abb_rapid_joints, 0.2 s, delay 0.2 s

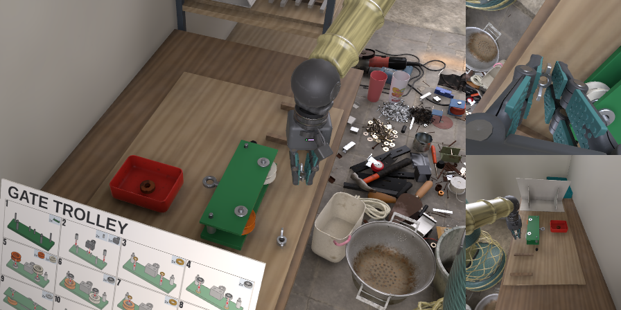R joints 128 31 62 127 -66 -67 -37, 531 -20 67, 0 0 -100, 86 50 0, 15. Torso joints 412. Camera 287 699 875, 35 -61 -72, -86 -50 1
MoveAbsJ [128.4,30.7,61.7,127.0,-66.1,-66.8,-37.2], vmax, fine, tool0;
g_MoveTo 14.8;
Set_torso [412.2];

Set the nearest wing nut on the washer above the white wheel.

MoveAbsJ [125.0,29.9,67.6,117.6,-64.0,-74.4,-69.4], vmax, fine, tool0;
g_MoveTo 0.0;
